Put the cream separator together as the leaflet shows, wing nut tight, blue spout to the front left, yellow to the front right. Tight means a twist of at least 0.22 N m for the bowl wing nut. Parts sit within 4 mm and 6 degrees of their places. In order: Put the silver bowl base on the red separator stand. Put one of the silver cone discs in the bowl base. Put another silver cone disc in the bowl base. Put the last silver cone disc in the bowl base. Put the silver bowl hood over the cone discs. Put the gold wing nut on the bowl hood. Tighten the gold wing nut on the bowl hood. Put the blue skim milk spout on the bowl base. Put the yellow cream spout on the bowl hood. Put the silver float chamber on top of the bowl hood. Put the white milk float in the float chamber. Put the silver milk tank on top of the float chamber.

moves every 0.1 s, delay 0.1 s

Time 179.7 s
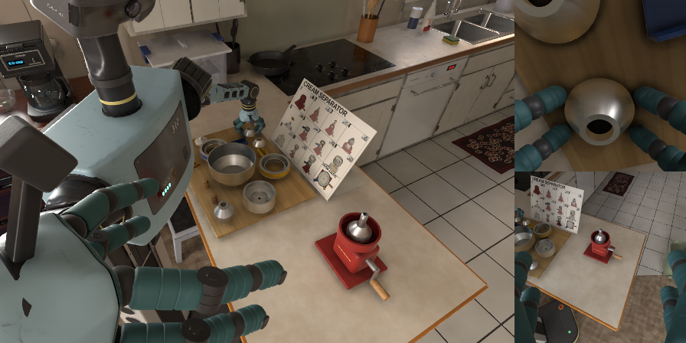C544 R488550283555553564577496437112t519434631i519566631m481566631r481434631e424589243 L493712538500600500401500483050t519533617i519467616m481467616r481533616e449631482

hold
hold
Lt500494495i500506495m500506495r500494495
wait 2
L499502500i500501499m500503497r500497497
L499502500t500497499i500505499m500505499r500495499
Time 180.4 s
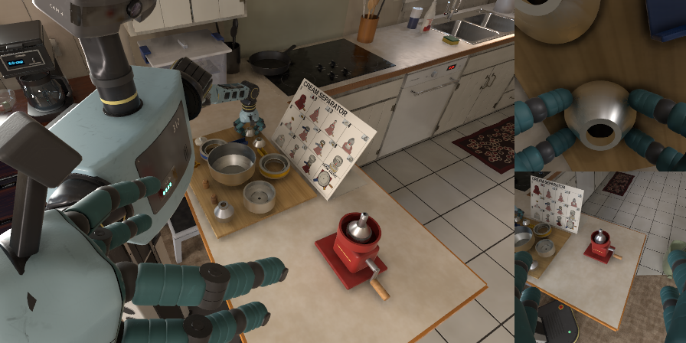C544 R488550284555553564577496437112t519434631i519566631m481566631r481434631e423589243 L493713538500600500401500483040t519528612i519472612m481472612r481528612e449631481

L499503499
Lt500497499
hold
L499503500
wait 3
L499499500
L499496500
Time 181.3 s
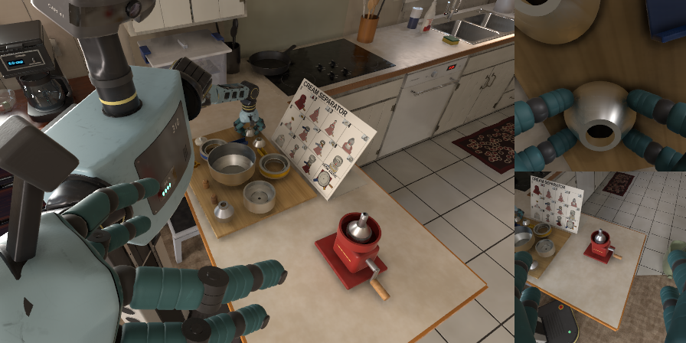C544 R488550283555553564577496437112t519434631i519566631m481566631r481434631e423589243 L493713538500600500401500483038t519527611i519473612m481473612r481527612e450631481

L499492500
L499489500
L500482500i500504499m500503499r500496499
L499476499t500497499i500505498m500504498r500496498
L500473499i500506497m500505498r500495498
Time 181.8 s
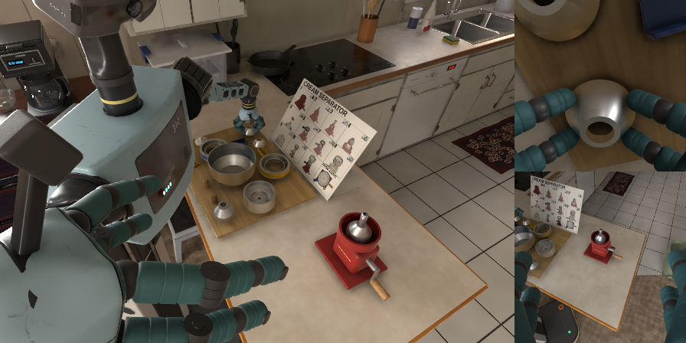C544 R488550284555553564577496437112t519434631i519566631m481566631r481434631e423589243 L493710538500600500401500483036t519526611i519474612m481474612r481526612e447630482

L500473499t500496499i500507497m500506498r500494498
L500481500m500507497r500493497
Lt500495498i500508496r500492496
Li500509496m500508496r500491496
Lt500494498m500509496
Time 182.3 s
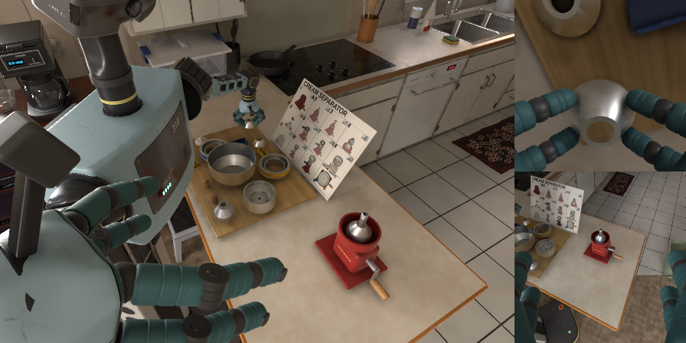C544 R488550283555553564577496437112t519434631i519566631m481566631r481434631e423589243 L493701538500600500401500483036t519526611i519474612m481475612r481526612e444627483

Lt500494497i500511495m500510495r500490495
hold
Lt500493497i500512494m500511495r500488494
Lt500492496i500513493m500512494
L500500499m500513494r500487493
Lt500491496i500514493m500514493r500486493
Li500515492r500485492
Lt500490495i500516491m500515492
Lm500516492r500484491
Lt500489494i500517490m500517491r500483490
hold
L500494499t500488494i500519489m500518490r500482489
L500484498
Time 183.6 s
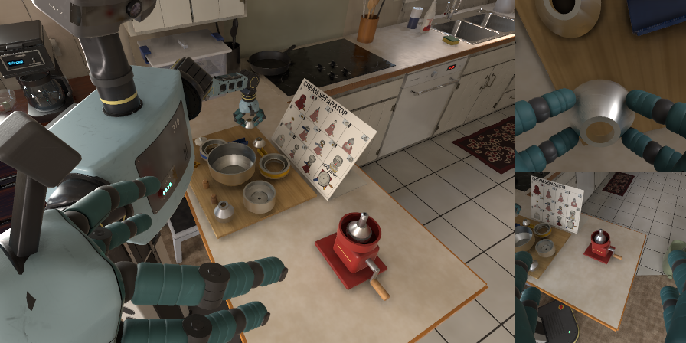C544 R488550284555553564577496437112t519434631i519566631m481566631r481434631e423589243 L493701538500600500401500483035t519526611i519474612m481475612r481526612e444627483

L505473489t500487493i500520488m500519489r500480488
L512465476500502500500i500520487m500520488
L520464461500503500500t500486493i500521487r500479487
L526467450500504500500t500486492i500522486m500521487r500478486e486497497
L529472443499504500500
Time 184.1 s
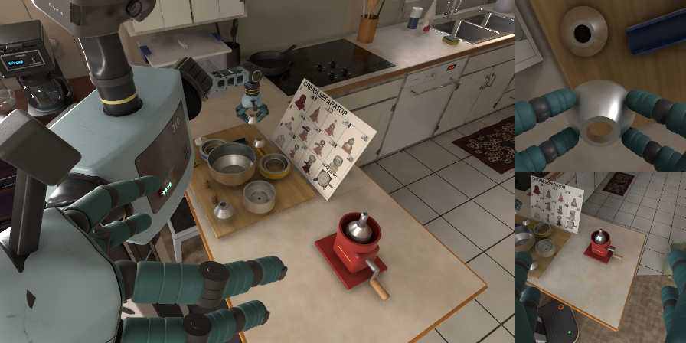C544 R488550284555553564577496437112t519434631i519566631m481566631r481434631e423589243 L499688527500600501401500486035t519526611i519474612m481475612r481526612e437626482

L531474441499505500500i500522485m500522486
L532475440499505500500
L532475440499505500500
L532476440499505500500
L533476440498505500500
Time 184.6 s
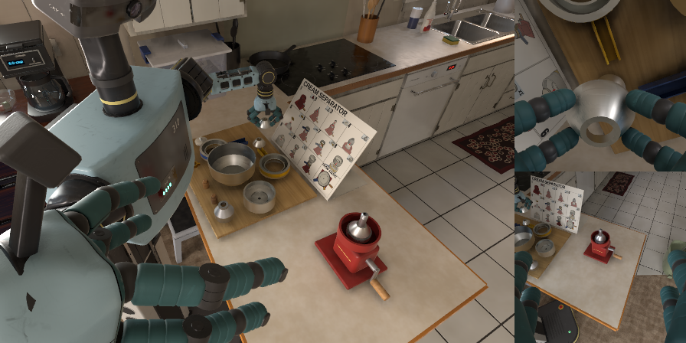C544 R488550283555553564577496437112t519434631i519566631m481566631r481434631e423589243 L512678503500600501400500492035t519526611i519474612m481475612r481526612e438626482

L534477440498506500500
L535479440499507500500
L536481440499509500500e537493512
L538484440499510500500e543489513
L540488441498512499500e551482513
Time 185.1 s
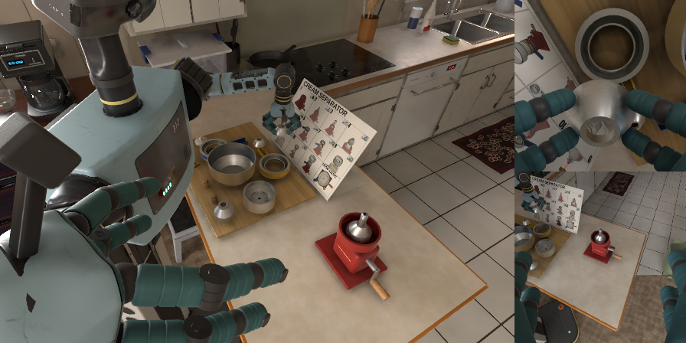C544 R488550283555553564577496437112t519434631i519566631m481566631r481434631e423589243 L525670480499600501400499501035t519526611i519474612m481475612r481526612e448626485

L542493442498514499500
L543497444498516499500
L543502449499517499500e561468504
L541505455499518499500e556489492
L539506458499520499500e549515478
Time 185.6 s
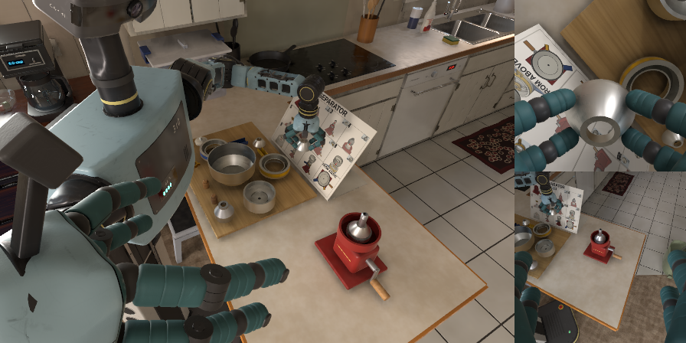C544 R489550283555553564577496437112t519434631i519566631m481566631r481434631e423589243 L544669455499600501403499525035t519526611i519474612m481475612r481526612e476614489

L537504455498522499500
L534501452499524499500
L530498451499525499500
L525495452500525499500
L521493453500525499500
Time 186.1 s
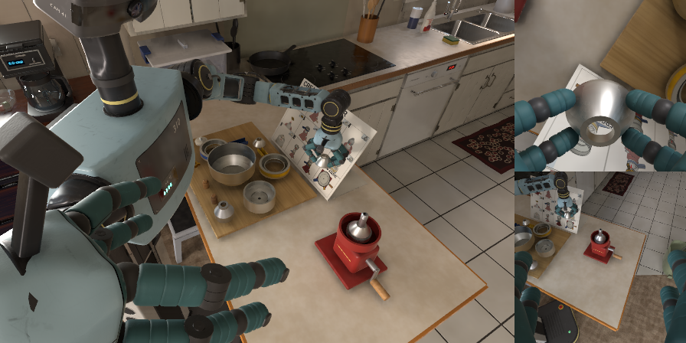C544 R488550283555553564577496437112t519434631i519566631m481566631r481434631e424589243 L558670436499600500417499555036t519526611i519474612m481475612r481526612e494625475

L518492454499524499500
L515491455499524499500
L513490456499524499500
L512488456500524499500
L510488456500524499500
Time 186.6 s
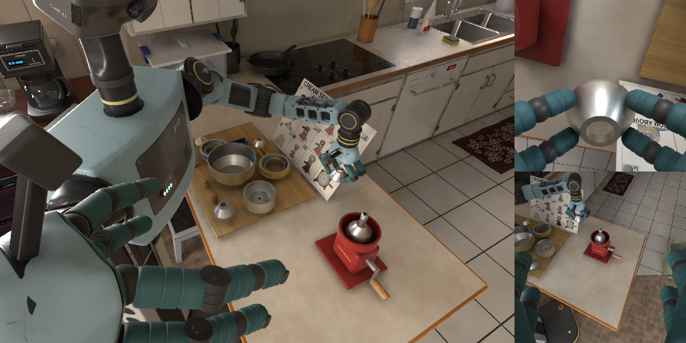C544 R488550283555553564577496437112t519434631i519566631m481566631r481434631e424589243 L564667419499600500438499579036t519526611i519474612m481475612r481526612e503627464

L509487457500524499500e524493472
L508487457499524499500e523490472
L508486457499524499500e523485474
L508486458499524500500e522483472
L508486458500524500500e520484470
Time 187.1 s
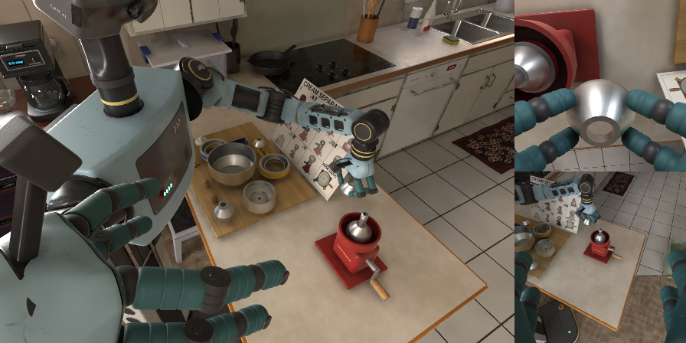C544 R488550283555553564577496437112t519434631i519566631m481566631r481434631e423589243 L569661398499600500472500596036t519526611i519474612m481475612r481526612e515623450

L508487458500524500500
L507489459499524499500
L507492463499523499500
L505498470499522499500
L503504480500518499500
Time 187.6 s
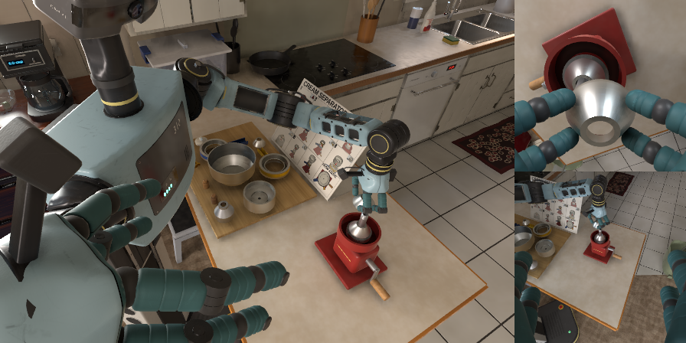C544 R488550283555553564577496437112t519434631i519566631m481566631r481434631e423589243 L572657383499600500503500600036t519526611i519474612m481475612r481526612e521619439

L501508490500513499500
hold
L499503500499503500500
hold
hold
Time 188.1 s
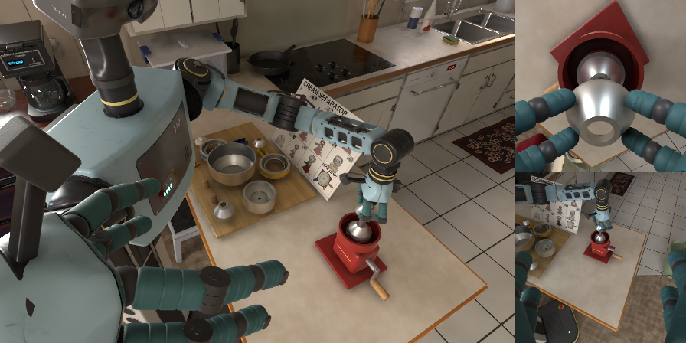C544 R488550283555553564577496437112t519434631i519566631m481566631r481434631e423589243 L573660379500600500518500598036t519526611i519474612m481475612r481526612e522618434

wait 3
L499500503
Lt500486493r500478485
L498499503
hold
hold
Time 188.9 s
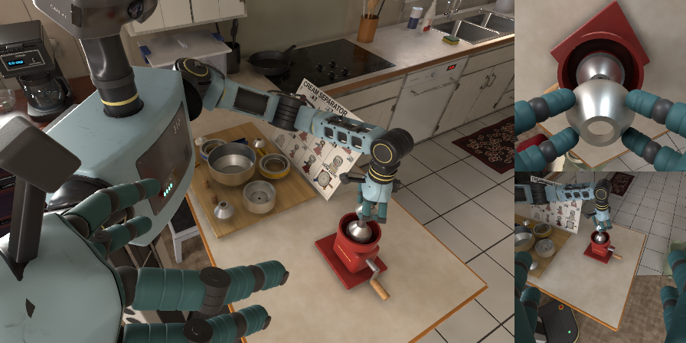C544 R488550283555553564577496437112t519434631i519566631m481566631r481434631e423589243 L573660379499600500518500598035t519526611i519474612m481475612r481526612e522618435

hold
L499509501
L499518501
L499527501500500499500
L499531502
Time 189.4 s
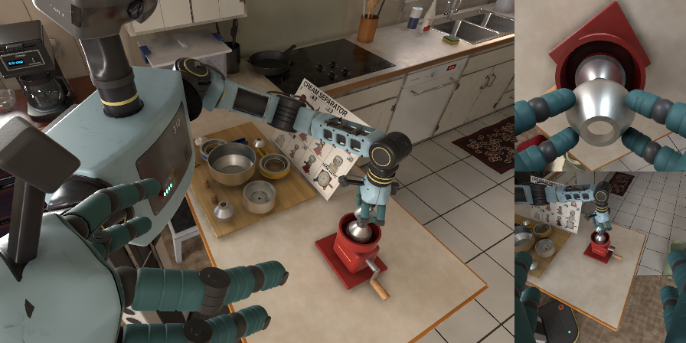C544 R488550283555553564577496437112t519434631i519566631m481566631r481434631e423589243 L573663379499600500518500598035t519526611i519474612m481475612r481526612e521619434

L499531502
L499529502
L499524501
L499519501
L499511502
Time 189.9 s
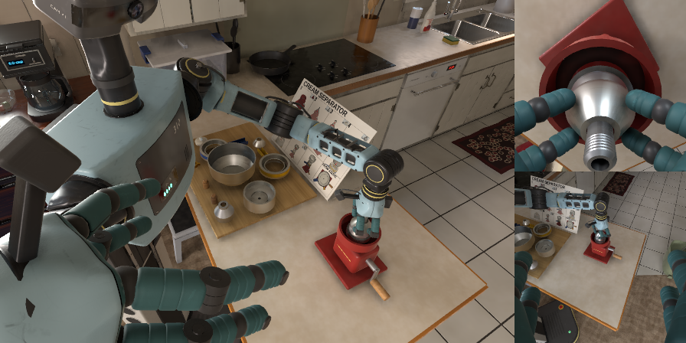C544 R488550283555553564577496437112t519434631i519566631m481566631r481434631e423589243 L573676379500600500518500598035t519526611i519474612m481475612r481526612e519624434

hold
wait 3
Lt500493497i500513494m500512494r500487494
Lt500499500i500499500m500499500r500499500
Lt500501501i500498502m500498502r500502502
Lt500505504i500494505m500494505r500506505
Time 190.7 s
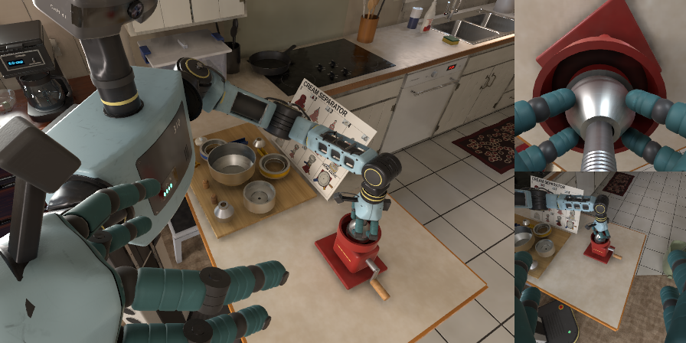C544 R488550283555553564577496437112t519434631i519566631m481566631r481434631e423589243 L573677379500600500518500598036t519526611i519474612m481474612r481526612e519624434

Lt500510508i500490508m500490508r500511508
L499500501t500509506i500492505m500492505r500509506
Lr500506503
Lm500497501r500502500
Li500499500m500498500
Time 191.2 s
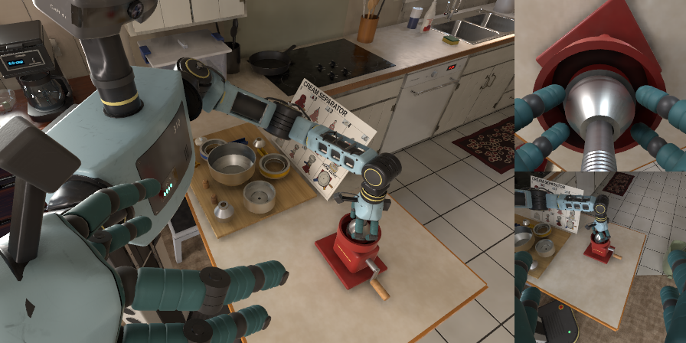C544 R488550283555553564577496437112t519434631i519566631m481566631r481434631e423589243 L573677379500600500518500598055t519536619i519465619m481465619r481536620e519624434

Li500499500r500501499
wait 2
L499493501
L499483501
L499468501
L499452501
L494448508500497500500
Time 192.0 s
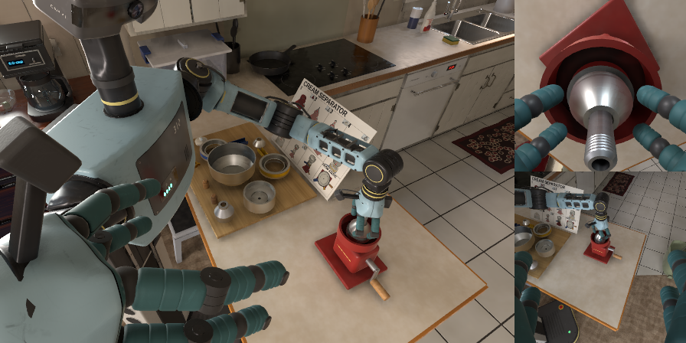C544 R488550283555553564577496437112t519434631i519566631m481566631r481434631e423589243 L573673379500600500518500598056t519536619i519464619m481463619r481537619e519623434

L485454518500492501500e502488521
L475473530500486501500e495492537
L466494541500480501500e486500549
L461510549500478501500
L460517555500477501500
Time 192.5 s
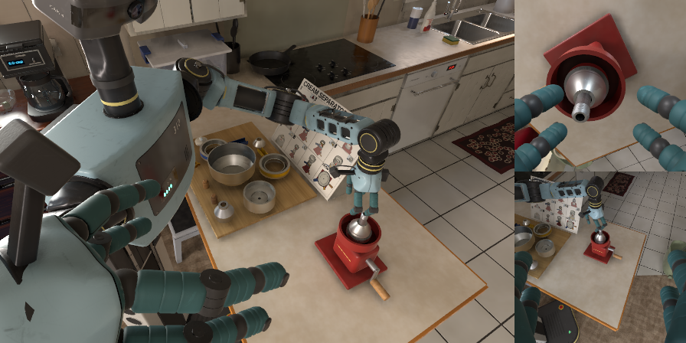C544 R488550283555553565577496437112t519434631i519566631m481566631r481434631e423589243 L565658388501600500501500600056t519536619i519464619m481463619r481537619e517620450

L462517559500478501500
L463515561500478502500
L466512564500480502500
L467509565501481502500
L469508567501482501500
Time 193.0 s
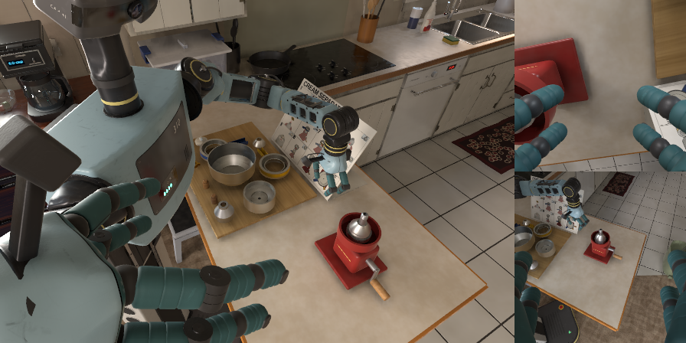C544 R488550283555553565577496437112t519434631i519566631m481566631r481434631e423589243 L551664410501600499473501596056t519536619i519464619m481463619r481537619e504620470

L470507567501482501500
L471506568500483501500
L472505567500483501500
L473504567500484501500
L473505567500485501500
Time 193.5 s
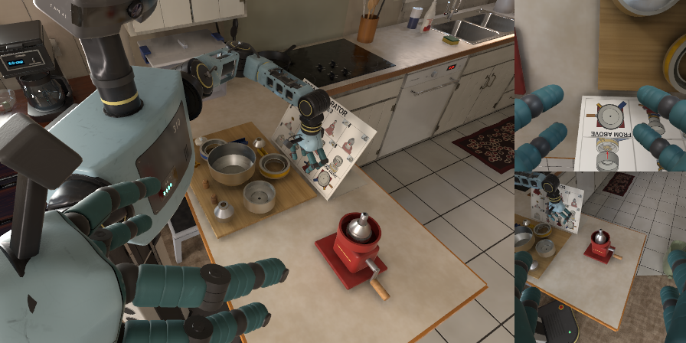C544 R488550283555553564577496437112t519434631i519566631m481566631r481434631e423589243 L539667438501600500450501586056t519536619i519464619m481463619r481537619e484600490

L473507567500486501500
L472509566500487500500
L472512566501488500500
L471515566501489500500
L471518565501491500500
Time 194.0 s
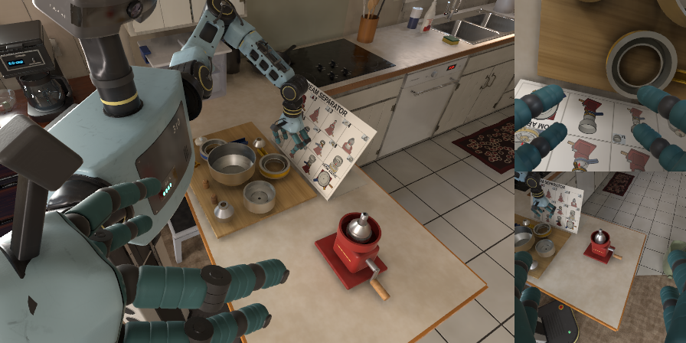C544 R488550283555553564577496437112t519434631i519566631m481566631r481434631e423589243 L529671465500600499434500575056t519536619i519464619m481463619r481537619e471572491

L471521563500493500500
L472524562501495500500
L472527560
L472529559501498500500
L472531558
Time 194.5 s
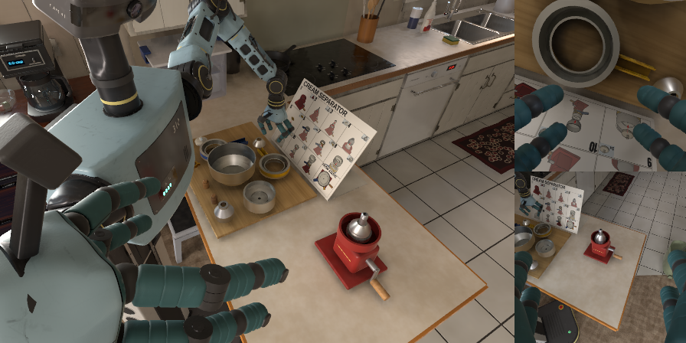C544 R488550283555553564577496437112t519434631i519566631m481566631r481434631e423589243 L516681494500600499426501568056t519536619i519464619m481463619r481537619e466569491

L472533556
L473533554
L477532545
L484529532
L490523518
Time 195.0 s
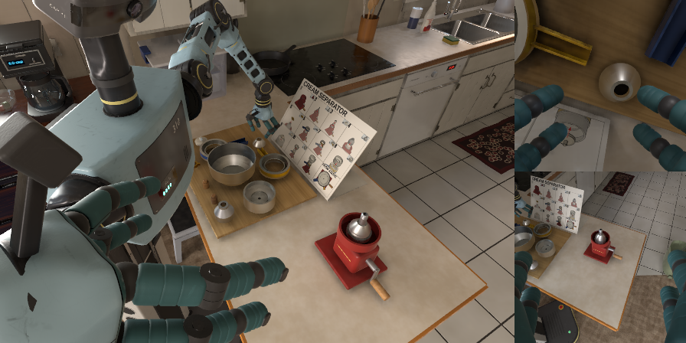C544 R488550284555553564577496437112t519434631i519566631m481566631r481434631e423589243 L506694514500600499426501567056t519536619i519464619m481463619r481537619e467577493

hold
hold
L499501500
hold
hold
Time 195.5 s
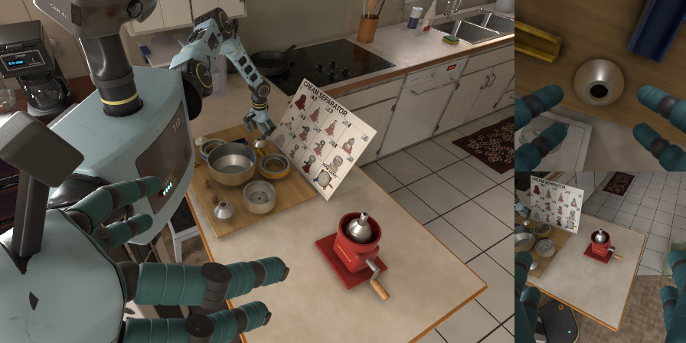C544 R488550283555553564577496437112t519434631i519566631m481566631r481434631e423589243 L504700519500600500426500567056t519536619i519464619m481463619r481537619e468582494

hold
hold
L500500498
hold
hold
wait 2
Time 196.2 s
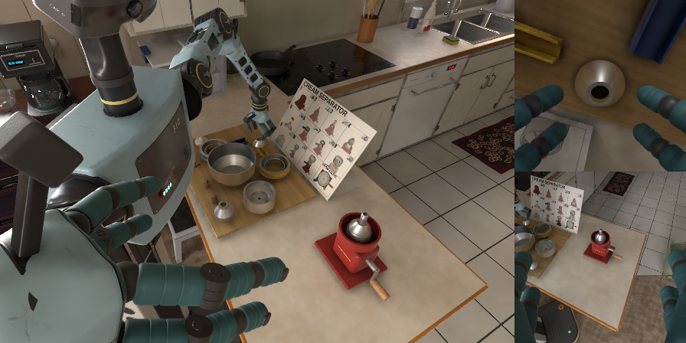C544 R488550284555553564577496437112t519434631i519566631m481566631r481434631e423589243 L504700519500600500426500567056t519536619i519464619m481463619r481537619e468582494

Lt500498500i500503500m500503500r500497500
Lt500494499i500509498m500509498r500491498
L500503499t500498499i500504499m500504499r500496499
L500510499t500495498i500508497m500509497r500491497
L499519499t500502500i500497500m500498500r500502500
L499526499t500502499i500496499m500497499r500503499
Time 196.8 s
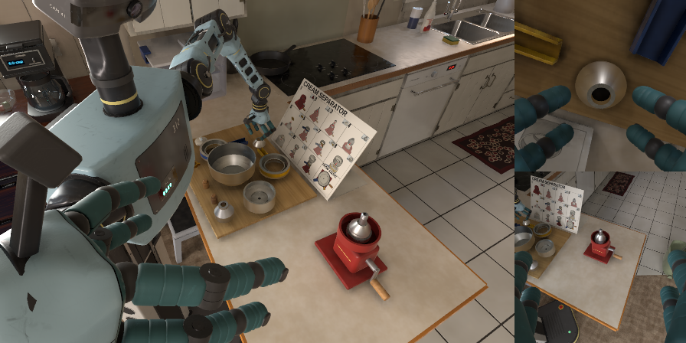C544 R488550283555553564577496437112t519434631i519566631m481566631r481434631e423589243 L504702518500600500426500567044t519531617i519471617m481471617r481529617e469583494

L499527500i500495500
L499523500
L499518500r500501500
L499513500
L499510499
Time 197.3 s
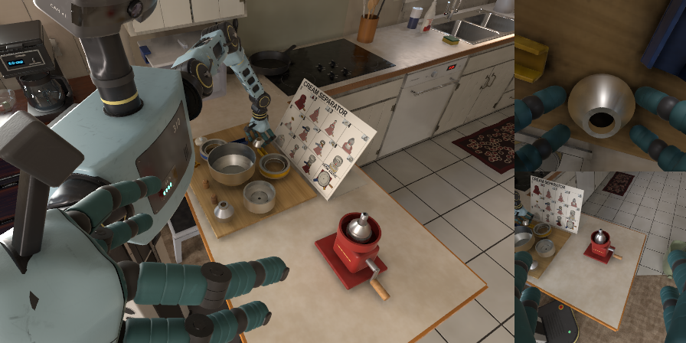C544 R488550284555553564577496437112t519434631i519566631m481566631r481434631e423589243 L504712518500600500426500567051t519534617i519466617m481467617r481533617e473591494

hold
hold
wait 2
Lt500494495i500506495m500506495r500494495
hold
L499504500
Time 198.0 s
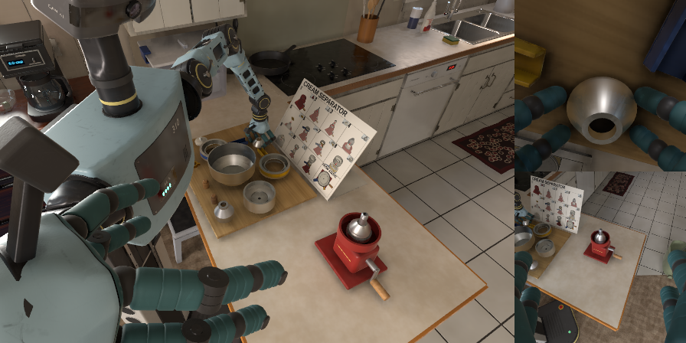C544 R488550283555553564577496437112t519434631i519566631m481566631r481434631e423589243 L504712518500600500426500567048t519532616i519468616m481468616r481532616e474592494

L499503501t500499500i500501500m500503497r500497497
Lt500497499i500505499m500505499r500495499
L499503500
hold
hold
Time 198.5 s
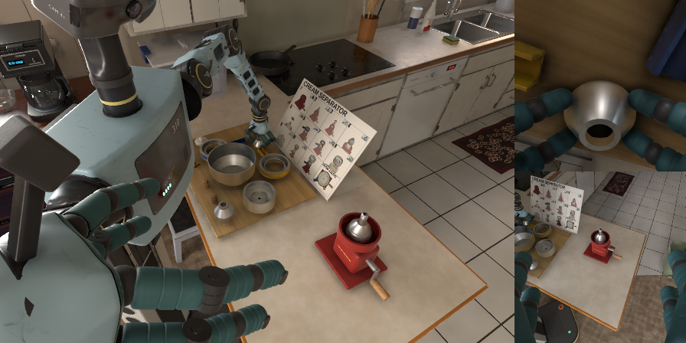C544 R488550283555553564577496437112t519434631i519566631m481566631r481434631e423589243 L504713518500600500426500567039t519527612i519472612m481473612r481527612e474593493

L499500501
L499496501
L499493500
L499489500
L499482500t500498499
L499476500t500497499i500504498m500504499r500496499
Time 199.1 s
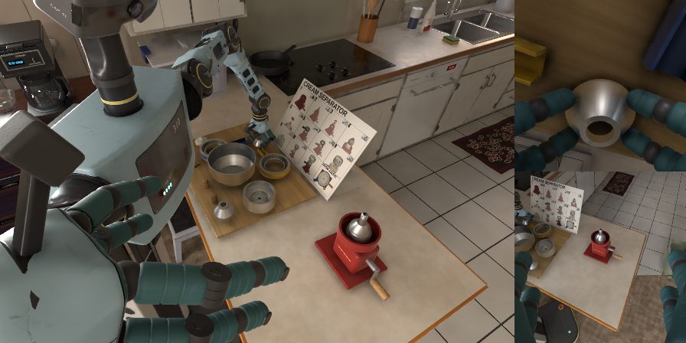C544 R488550284555553564577496437112t519434631i519566631m481566631r481434631e423589243 L504711518500600500426500567036t519526612i519474612m481474612r481526612e473591494

L499472499i500505498m500505498r500496498
L499473499t500496499i500506498r500495498
L499481500i500507497m500506497r500494497
L499490500t500495498i500508497m500507497r500493497
Li500509496m500508497r500492497
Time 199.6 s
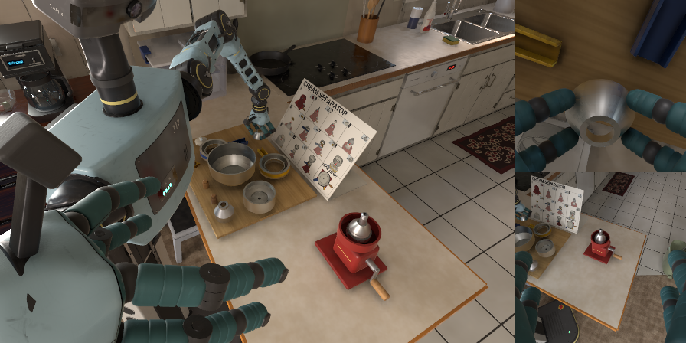C544 R488550283555553564577496437112t519434631i519566631m481566631r481434631e423589243 L504701518500600500426500567036t519526612i519474612m481474612r481525612e469583494

Lt500494497m500509496r500491496
Lt500493497i500510495
Li500511495m500510495r500490495
L500497499500498500500
L501492497500495500500t500492496i500513493m500512494r500488494
L504484491500490500500
L508476482500485500500t500491496i500514493m500513494r500487494
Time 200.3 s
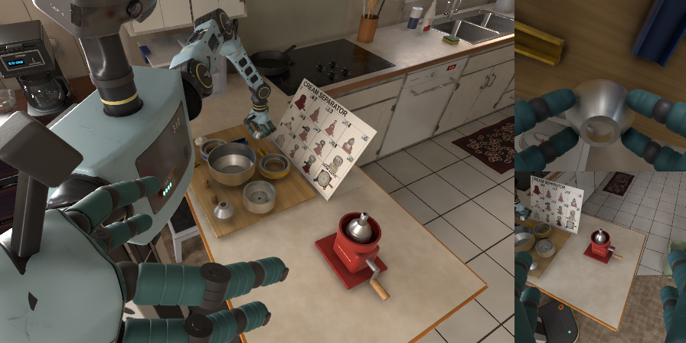C544 R488550284555553564577496437112t519434631i519566631m481566631r481434631e423589243 L504700518500600500424500566036t519526612i519474612m481474612r481525612e469582494

L513470470500481500500t500490495i500515492m500514493r500486493
L519467458500479500500
L523466450500478500500t500489495i500516491m500516492r500485492
L525466445499478500500
L525468443499479500500t500488494i500518490m500517491r500483491
